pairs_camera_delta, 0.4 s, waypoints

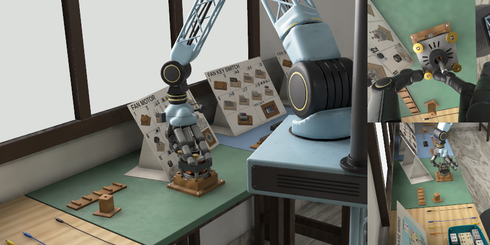R -9 103 1782, 5 96 29, 49 22 -84, 19, tips 0 -23 158, 30 125 157, 0 20 160, -30 124 158. Base. Camera 1524, -6 -96 -29

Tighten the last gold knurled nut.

position x=+0 y=+2 z=+1 grip=-19 thumb thumb_x=+0 thumb_y=+4 thumb_z=+0 index index_x=+0 index_y=+0 index_z=+0 middle middle_x=+0 middle_y=-6 middle_z=+0 ring ring_x=+0 ring_y=+0 ring_z=+0 | base forward=+0 left=+0 turn_left=+0.0
